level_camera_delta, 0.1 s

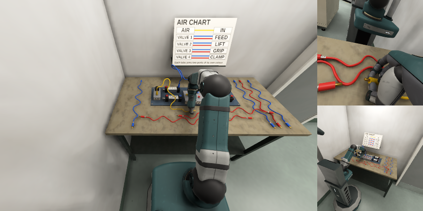R 253 611 472, 28 95 -16, -51 1 -86, 0, tips 10 37 104, 19 56 107, 6 45 63. Base. Head 0 49. Camera 1473, 0 75 66, 100 0 0

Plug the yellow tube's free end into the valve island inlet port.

R499513500500500500500t507509496i502490494m500501499 B500500500 E500500
